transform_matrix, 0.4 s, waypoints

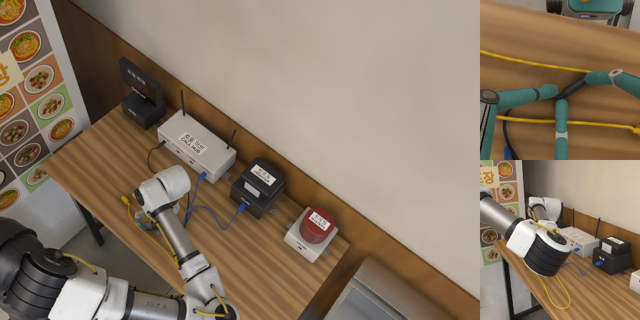R 362 -203 14, -16 13 -98, 50 87 4, 28, tips 0 -9 200, 35 20 200, -9 8 200. Base. Camera -18 -569 1335, 48 18 -86, 49 -86 10
matrix: -0.851 0.500 -0.159 0.362 0.483 0.865 0.134 -0.203 0.204 0.038 -0.978 0.014; gripper: 0.028; thumb: 0.000 -0.009 0.200; index: 0.035 0.020 0.200; middle: -0.009 0.008 0.200
base: 0.000 0.000 0.000

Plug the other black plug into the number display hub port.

matrix: -0.839 0.496 -0.222 0.364 0.379 0.827 0.415 -0.203 0.390 0.264 -0.882 0.018; gripper: 0.023; thumb: 0.000 -0.008 0.200; index: 0.036 0.021 0.200; middle: -0.002 -0.005 0.198
